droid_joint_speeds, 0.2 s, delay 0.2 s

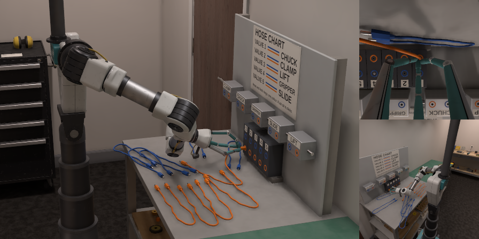R joints 67 29 -123 97 -19 -74 65, 675 -65 58, 94 0 -35, 18 86 47, 0, tips 0 -10 200, 1 7 196, -2 -2 196. Torso joints 456. Base. Camera -233 -2191 1025, 27 90 -34, 96 -29 1

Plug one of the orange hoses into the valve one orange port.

[-0.01, 0.03, 0.00, 0.00, -0.03, 0.02, 0.01, 1.00, 0.000, 0.000, 0.000, 0.000, 0.000, 0.000, 0.000, 0.000, 0.000, 0.000, 0.000, 0.000, 0.00]
